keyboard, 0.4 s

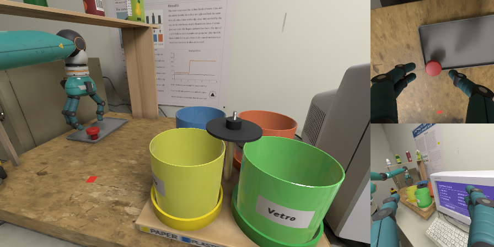R 416 -21 -59, -45 7 89, 89 14 44, 126, tips 0 -75 146, 12 74 147, -12 74 147. L -325 209 515, -1 100 -1, 41 1 91, 65, tips 0 42 145, 12 -41 147, -12 -41 147. Base. Head 30 23. Camera 282, 0 39 92, 100 0 0

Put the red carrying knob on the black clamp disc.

L> d2 f12 w1 x9 thumb 0 -4 0 index 0 4 0 middle 0 4 0
